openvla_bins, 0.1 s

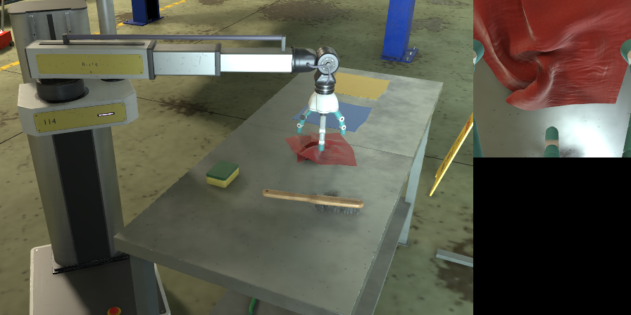R 269 -71 1641, 1 88 47, 79 28 -54, 142, tips 0 -81 147, 70 40 147, -70 40 147. Camera 792, 0 -88 -48

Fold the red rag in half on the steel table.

126 127 130 128 119 123 229 128 131 128 125 127 128 131 127 128
